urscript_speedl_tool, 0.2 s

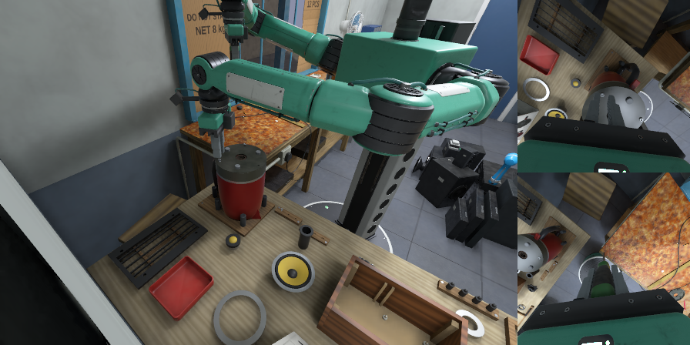R -78 200 876, 0 100 0, -22 0 97, 29. L -98 349 548, 0 100 0, 21 0 98, 15. Base. Camera 602, 2 61 79, 100 -4 0

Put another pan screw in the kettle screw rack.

speedl(in_tool([0.000, 0.000, 0.000, 0.00, 0.00, 0.00]), a=5) # right
rq_move(255) # right
speedl(in_tool([0.000, -0.001, 0.015, 0.00, 0.00, 0.00]), a=5) # left
rq_move(220) # left
set_base([0.000, 0.000, 0.00])
